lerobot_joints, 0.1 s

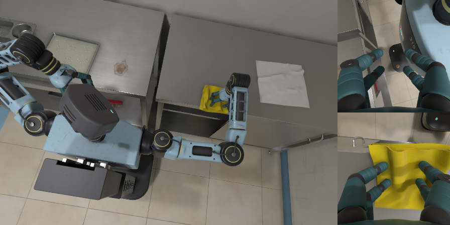R joints 82 95 -69 99 -87 104 89, 370 -515 918, -2 1 -100, -9 100 1, 52, tips 18 -17 130, 19 51 131, -19 51 132, -19 -13 130. L joints 114 56 -52 128 -30 86 -101, 193 79 1141, -15 -56 -82, -96 26 0, 36, tips 19 26 131, 19 -26 131, -19 -26 131, -19 26 131. Torso joints 572. Camera -83 -220 1822, 36 -3 -93, 16 -98 9
{"right_j1.pos": 82.4, "right_j2.pos": 94.6, "right_j3.pos": -69.3, "right_j4.pos": 98.6, "right_j5.pos": -86.8, "right_j6.pos": 103.9, "right_j7.pos": 89.2, "right_grip.pos": 46, "right_thumb_x.pos": 18.4, "right_thumb_y.pos": -16.9, "right_thumb_z.pos": 130.5, "right_index_x.pos": 18.6, "right_index_y.pos": 51.0, "right_index_z.pos": 131.5, "right_middle_x.pos": -18.6, "right_middle_y.pos": 51.1, "right_middle_z.pos": 131.5, "right_ring_x.pos": -18.6, "right_ring_y.pos": -12.9, "right_ring_z.pos": 130.2, "left_j1.pos": 113.5, "left_j2.pos": 56.1, "left_j3.pos": -51.5, "left_j4.pos": 128.1, "left_j5.pos": -29.7, "left_j6.pos": 86.5, "left_j7.pos": -100.8, "left_grip.pos": 32, "left_thumb_x.pos": 18.6, "left_thumb_y.pos": 25.8, "left_thumb_z.pos": 130.9, "left_index_x.pos": 18.6, "left_index_y.pos": -26.1, "left_index_z.pos": 131.0, "left_middle_x.pos": -18.6, "left_middle_y.pos": -25.9, "left_middle_z.pos": 131.1, "left_ring_x.pos": -18.6, "left_ring_y.pos": 26.1, "left_ring_z.pos": 131.2, "t1.pos": 572.4}

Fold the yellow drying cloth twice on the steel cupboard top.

{"right_j1.pos": 82.0, "right_j2.pos": 97.2, "right_j3.pos": -69.5, "right_j4.pos": 98.9, "right_j5.pos": -86.5, "right_j6.pos": 103.7, "right_j7.pos": 87.0, "right_grip.pos": 47, "right_thumb_x.pos": 18.4, "right_thumb_y.pos": -18.0, "right_thumb_z.pos": 130.9, "right_index_x.pos": 18.6, "right_index_y.pos": 50.4, "right_index_z.pos": 131.3, "right_middle_x.pos": -18.6, "right_middle_y.pos": 50.7, "right_middle_z.pos": 131.4, "right_ring_x.pos": -18.6, "right_ring_y.pos": -15.5, "right_ring_z.pos": 130.8, "left_j1.pos": 113.6, "left_j2.pos": 55.9, "left_j3.pos": -51.6, "left_j4.pos": 128.0, "left_j5.pos": -29.7, "left_j6.pos": 86.5, "left_j7.pos": -100.7, "left_grip.pos": 32, "left_thumb_x.pos": 18.6, "left_thumb_y.pos": 25.5, "left_thumb_z.pos": 131.2, "left_index_x.pos": 18.6, "left_index_y.pos": -26.5, "left_index_z.pos": 131.4, "left_middle_x.pos": -18.6, "left_middle_y.pos": -26.2, "left_middle_z.pos": 131.1, "left_ring_x.pos": -18.6, "left_ring_y.pos": 26.4, "left_ring_z.pos": 131.3, "t1.pos": 572.2}
